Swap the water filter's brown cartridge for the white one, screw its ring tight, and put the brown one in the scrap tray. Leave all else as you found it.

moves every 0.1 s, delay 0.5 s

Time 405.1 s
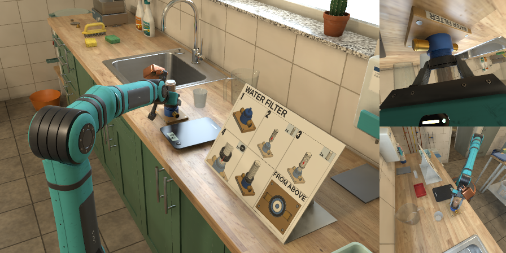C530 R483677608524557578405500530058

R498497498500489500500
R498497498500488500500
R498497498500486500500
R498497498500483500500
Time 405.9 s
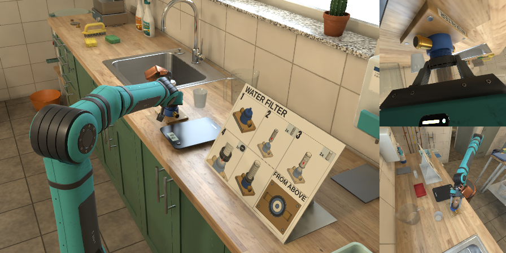C530 R482677608506557582400500507058

R497496498500480500500
R497496498501481500500
R497497497501481500500
R498497497501480500500
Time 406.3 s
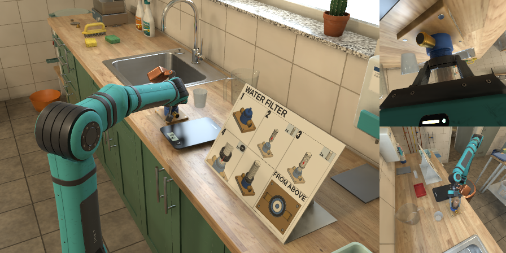C530 R481677608487557581401500484058

R498497497501480500500
R498497497501480499500
R497497497501480499500
R497497497501480500500
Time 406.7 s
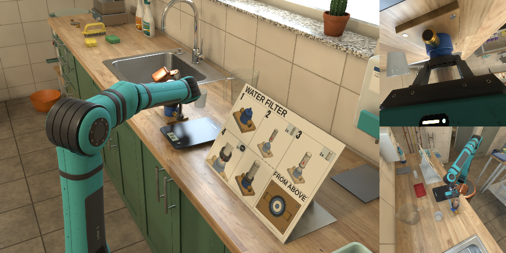C530 R481677608469558576407499463058

R497497497501480500500
R497497497501480500500
R498497497501482500500
R498497497501484500500
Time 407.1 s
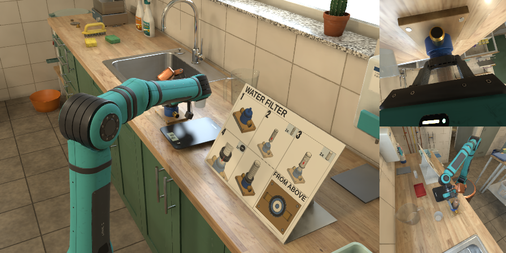C530 R480677607450557564421499439058

R498497497501488500500
R498497497501492500500
R498497498501496500500
R499497498501498500500
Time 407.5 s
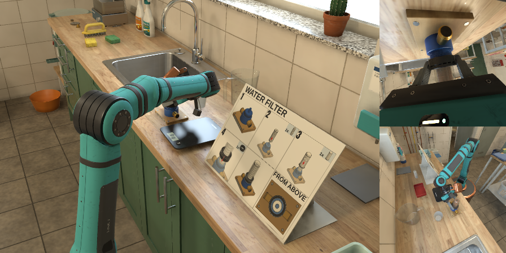C530 R479677607435558550439499421058

hold
hold
R499497498501500500518
hold
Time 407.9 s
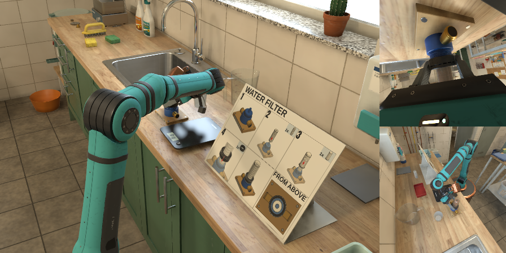C530 R479677606428557538452499412058

hold
hold
hold
R500500499500503500500
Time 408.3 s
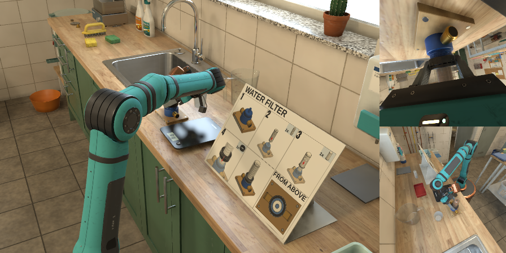C530 R479677606427557537454499411058

R500500499500506500500
R500499499500510500500
R500499500500514500500
R501498500500518500500
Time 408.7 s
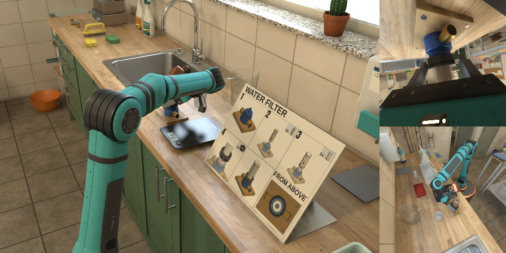C530 R479676606427557538454500411076

R501498500500520499500
R501497500501521499500
R501497500501522499500
R501498500501522500500
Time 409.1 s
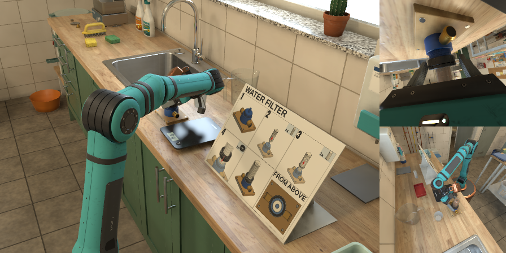C530 R479677606429557542449499414076

R501499500500522500500
R501499500500522500500
R502499499500522500500
R502498499501522499500
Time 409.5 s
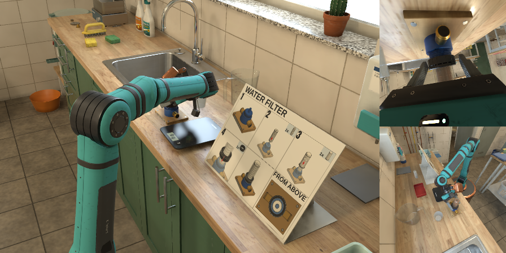C530 R479676607441558557430499428076

R502498500500522499500
R502499500500523499500
R502499500500523500500
R503499499500522500500
